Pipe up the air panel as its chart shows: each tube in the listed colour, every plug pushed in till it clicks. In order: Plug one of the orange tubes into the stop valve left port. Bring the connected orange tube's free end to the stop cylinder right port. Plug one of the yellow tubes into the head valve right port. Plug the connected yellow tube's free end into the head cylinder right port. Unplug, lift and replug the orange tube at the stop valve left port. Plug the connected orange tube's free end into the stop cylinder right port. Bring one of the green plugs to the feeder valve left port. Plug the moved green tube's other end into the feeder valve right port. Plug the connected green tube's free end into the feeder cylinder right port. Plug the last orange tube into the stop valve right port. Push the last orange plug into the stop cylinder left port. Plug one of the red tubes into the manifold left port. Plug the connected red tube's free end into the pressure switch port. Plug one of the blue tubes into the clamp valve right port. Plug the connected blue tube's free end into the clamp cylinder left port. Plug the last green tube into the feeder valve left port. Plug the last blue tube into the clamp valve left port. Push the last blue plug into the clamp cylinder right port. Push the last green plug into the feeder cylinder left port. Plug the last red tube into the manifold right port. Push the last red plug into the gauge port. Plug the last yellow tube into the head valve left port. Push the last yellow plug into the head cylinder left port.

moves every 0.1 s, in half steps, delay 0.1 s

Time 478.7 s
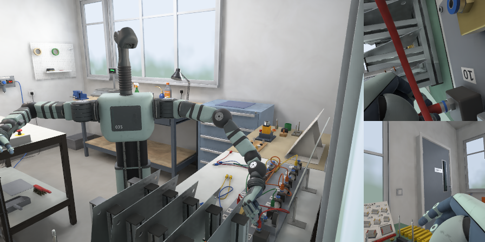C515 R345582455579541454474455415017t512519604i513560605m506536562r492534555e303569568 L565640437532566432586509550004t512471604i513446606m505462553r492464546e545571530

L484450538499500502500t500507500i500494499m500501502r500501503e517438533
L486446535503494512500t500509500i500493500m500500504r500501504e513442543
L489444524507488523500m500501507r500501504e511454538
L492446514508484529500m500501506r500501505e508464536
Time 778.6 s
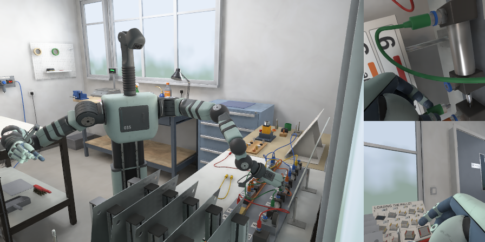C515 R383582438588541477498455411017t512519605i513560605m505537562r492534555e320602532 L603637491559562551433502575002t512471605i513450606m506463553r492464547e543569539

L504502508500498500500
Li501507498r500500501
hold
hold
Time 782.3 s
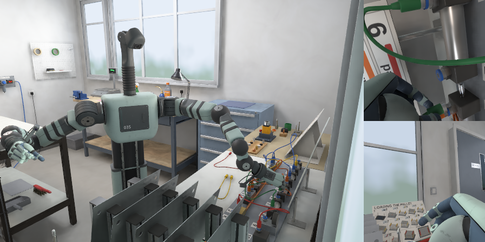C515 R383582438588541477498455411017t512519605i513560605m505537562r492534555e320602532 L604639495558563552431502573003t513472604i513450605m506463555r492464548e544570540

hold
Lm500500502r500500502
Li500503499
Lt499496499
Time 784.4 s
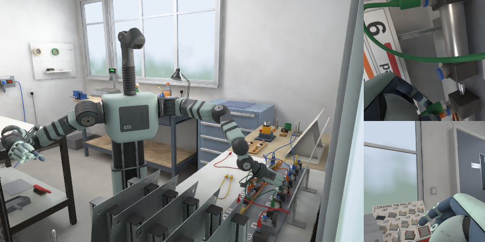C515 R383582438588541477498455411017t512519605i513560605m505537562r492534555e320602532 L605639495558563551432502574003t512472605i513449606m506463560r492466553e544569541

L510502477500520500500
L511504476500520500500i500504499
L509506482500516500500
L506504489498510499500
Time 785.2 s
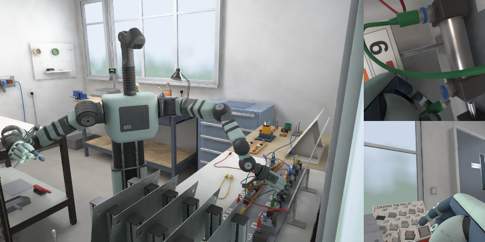C515 R383582438588541477498455411017t512519605i513560605m505537562r492534555e320602532 L607640488567563540447503585003t513471604i513449606m506463559r492466552e546568543

hold
L499508502
L496518502t500498500i500503499
L494526501
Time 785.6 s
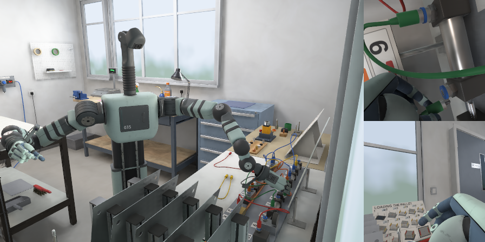C515 R383582438588541477498455411017t512519605i513560605m505537562r492534555e320602532 L607641488567563540447503585003t513471604i513449606m506463559r492466552e546569543

L494528498i500502499
L492522497m499500501r500500501
L492514497
L493508500
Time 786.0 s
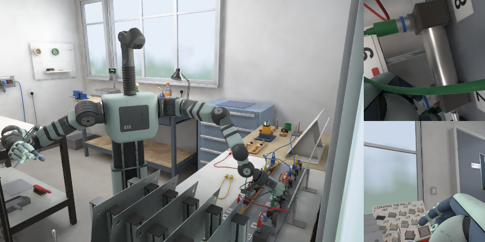C515 R383582438588541477498455411017t512519605i513560605m505537562r492534555e320602532 L606646487567563540447503585003t513472605i513449605m506463559r492466553e544572541

L494502501
L497498500
hold
hold
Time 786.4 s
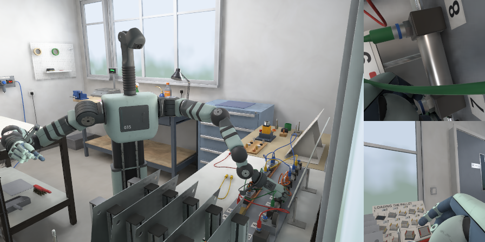C515 R383582438588541477498455411017t512519605i513560605m505537562r492534555e320602532 L605648487567563540447503585003t512472605i513449605m505463560r492466553e543573540

hold
hold
L497498500
hold
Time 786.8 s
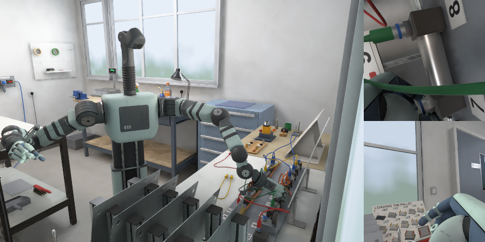C515 R383582438588541477498455411017t512519605i513560605m505537562r492534555e320602532 L605648487567563540447503585003t512472605i513449605m505463560r492466553e543573540

L497498500
hold
hold
hold
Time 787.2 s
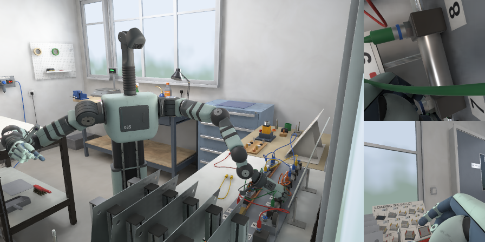C515 R383582438588541477498455411017t512519605i513560605m505537562r492534555e320602532 L605648487567563540447503585004t512472605i513449605m505463560r492466553e543573540

hold
L497498500
hold
hold
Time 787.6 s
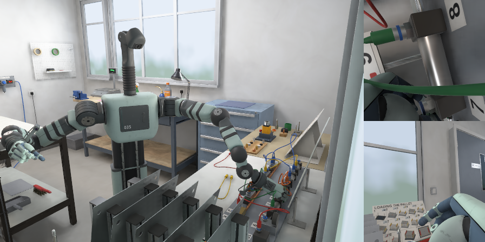C515 R383582438588541477498455411017t512519605i513560605m505537562r492534555e320602532 L605648486567563540447503585004t512473605i513449605m505463560r492466553e543573540

hold
hold
L497498500
hold
hold
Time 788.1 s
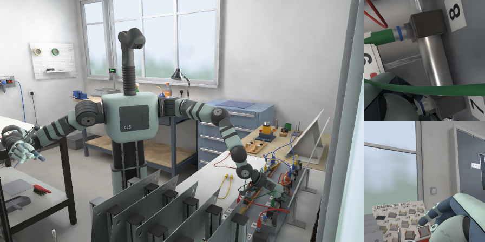C515 R383582438588541477498455411017t512519605i513560605m505537562r492534555e320602532 L605647486567563540447503585004t512473605i513449605m505463560r492466553e543573540

hold
L500498503t502492498i501505499
L505498504t502486495i502511497m500500499r500500499
L506490505t502483493i502514495m500500497r500500498
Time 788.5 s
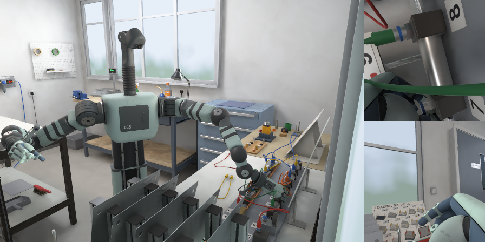C515 R383582438588541477498455411017t512519605i513560605m505537562r492534555e320602532 L605647486567563540447503585003t512472605i513450605m505463560r492466553e543573540

L505480506t501489496i501509497
L504462505t501492498i501508498m500500497r500500498
L498448503r500500498e510472513
L485446496m500500498r500500498
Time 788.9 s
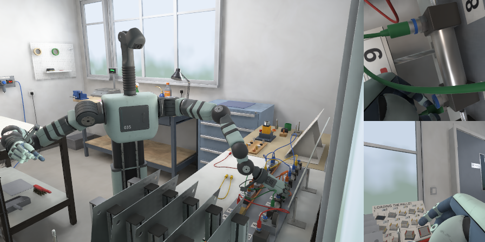C515 R383582438588541477498455411017t512519605i513560605m505537562r492534555e320602532 L605640487567563540447503585002t512471604i513449606m505463557r492466551e545568542

L474454495m500500498r500500498
L468474493
L471494495
L481502498m500500498r500499499
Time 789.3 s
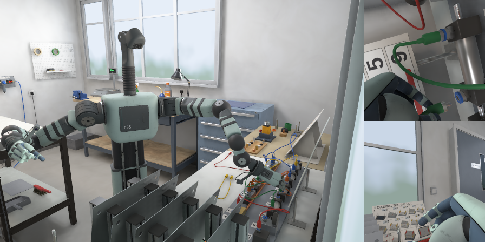C515 R383582438588541477498455411017t512519605i513560605m505537562r492534555e320602532 L600634485567563540447503585003t512471605i513449606m505463555r492466549e545565542

hold
hold
hold
hold
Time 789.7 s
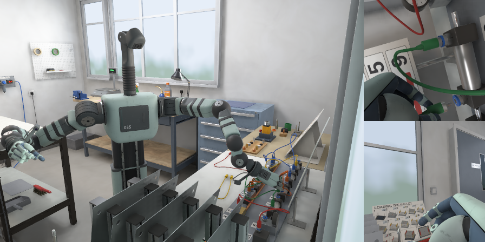C515 R383582438588541477498455411017t512519605i513560605m505537562r492534555e320602532 L598634485567563540447503585003t512471605i513449606m505463553r492465548e545565542

hold
L520502507t501493498i501507498r500499500
L537506514t501495498i501505498m500500501
L539520515m500500502r500500501
L527534511t501495499m500500503r500501502
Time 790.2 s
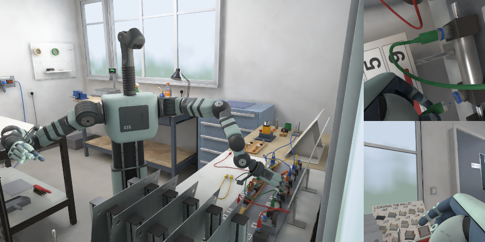C515 R383582438588541477498455411017t512519605i513560605m505537562r492534555e320602532 L603636486567563540446503584003t512472605i513449606m505463554r492464548e545566543

L511546506i501504499
L500550503
L496538499t500496499i500503499m500501502r500500501
L494520498r500500502
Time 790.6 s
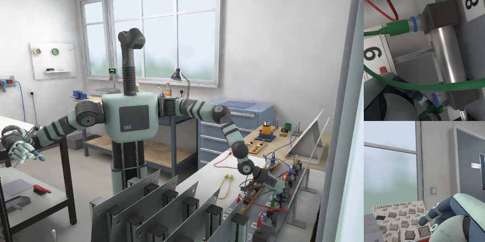C515 R383582438588541477498455411017t512519605i513560605m505537562r492534555e320602532 L606646487567563540447503585003t513471605i514449606m505463556r492465550e544572540

L493508500t500497499m500500502
L494502501i500503499
L496498499m500500502r500500501
L496498499t501497499
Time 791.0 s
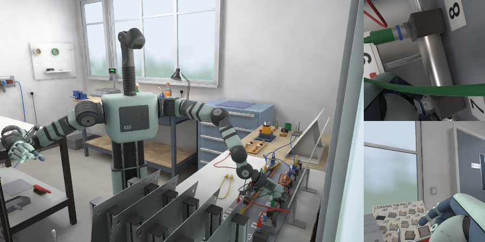C515 R383582438588541477498455411017t512519605i513560605m505537562r492534555e320602532 L605648486567563540447503585003t512472605i513449605m505463558r492465552e543573540

Lr500501501
Lm500500501
Li500502500r500500501
Lr500500501
